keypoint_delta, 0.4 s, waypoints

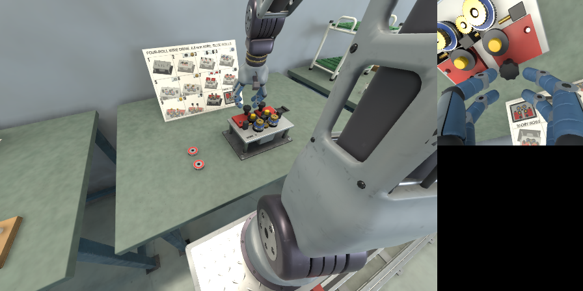R 109 301 500, 0 99 17, -100 0 1, 36, tips 18 -26 147, 18 26 147, -18 25 146, -18 -25 146. Base. Head -24 48. Camera 443, 0 74 67, 100 0 0

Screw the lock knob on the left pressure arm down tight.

R503504500456500532484500444t500500500i500500500m500499500r500500500 B500499500 E499500
